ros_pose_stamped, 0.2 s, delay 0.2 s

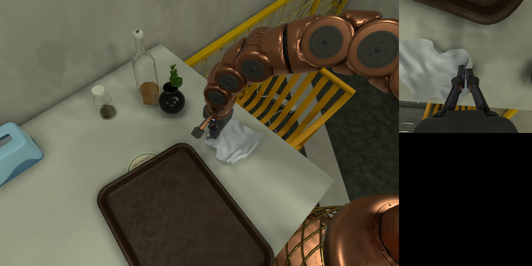R 600 102 17, 0 0 -100, 99 17 0, 2. Camera 349 450 718, 35 -38 -86, -70 -71 4
pose: {position: {x: 0.5995, y: 0.1025, z: 0.0173}, orientation: {x: 0.644, y: 0.765, z: -0.001, w: 0.001}}
gripper: {position: 0.0018}

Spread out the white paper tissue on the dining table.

pose: {position: {x: 0.5995, y: 0.1025, z: 0.0199}, orientation: {x: 0.644, y: 0.765, z: -0.001, w: 0.001}}
gripper: {position: 0.0419}
